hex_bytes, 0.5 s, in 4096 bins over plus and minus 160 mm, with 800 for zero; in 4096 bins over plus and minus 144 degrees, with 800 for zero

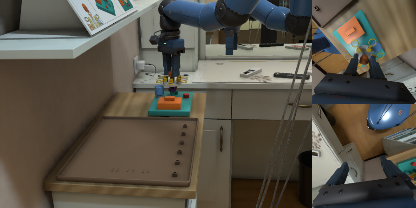R 295 324 1494, 0 100 0, -35 0 -94, 94. L 41 356 1300, 0 100 0, -62 0 79, 34. Base. Camera 481, -2 34 94, 100 5 0

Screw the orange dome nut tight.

8008008008008008000007FE8028057FF7FF4CAA35800800800
